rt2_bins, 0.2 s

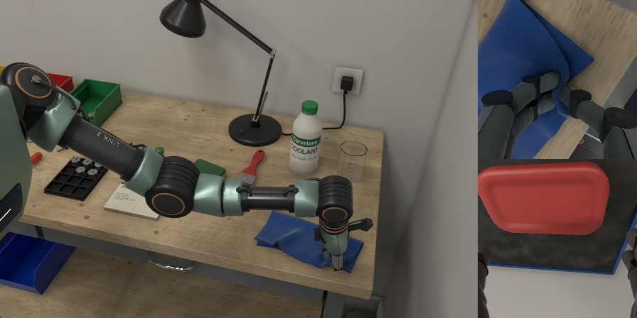R 654 -238 203, 34 -15 -93, 2 99 -15, 126, tips 0 -75 146, 12 74 147, -12 74 147. L 654 396 20, 8 24 -97, 37 -91 -20, 0, tips 0 9 146, 12 -7 148, -12 -8 146. Camera 639 -389 877, -21 77 -61, 96 27 1

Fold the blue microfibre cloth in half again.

0 128 128 128 128 128 128 0 128 128 128 128 128 128 128 128 128 128 128 128 128 128 128 255 128 117 119 128 136 122 128 136 123
